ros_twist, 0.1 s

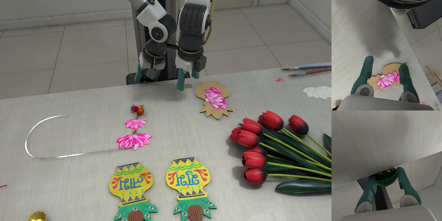R 484 -86 754, -10 -31 -95, 10 -95 30, 41. L 568 35 800, -4 -3 -100, -64 77 0, 57. Camera 1174 -99 1311, -69 7 -72, 14 99 -3

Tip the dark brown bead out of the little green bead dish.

right_twist: {linear: {x: -0.001, y: -0.003, z: 0.000}, angular: {x: -0.13, y: 0.00, z: 0.04}}
right_gripper: {position: 0.035}
left_twist: {linear: {x: 0.000, y: 0.000, z: 0.000}, angular: {x: 0.00, y: 0.00, z: 0.00}}
left_gripper: {position: 0.057}
